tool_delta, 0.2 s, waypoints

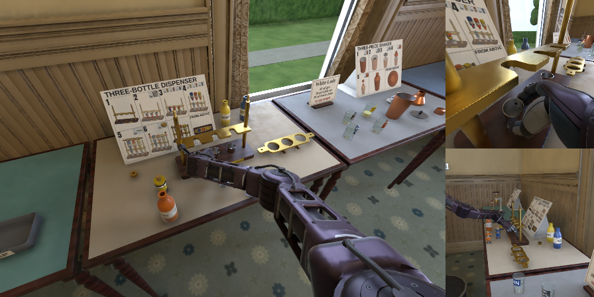R -97 576 559, -45 76 47, 72 0 70, 29, tips 13 17 104, 20 59 105, 5 58 105, -8 34 50, -18 34 45. Base. Head -23 43. Camera 616, 0 68 73, 100 0 0

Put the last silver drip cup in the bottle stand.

R497500502500500500485t500507499i499496500m500499499r500500500l500500500 B500500500
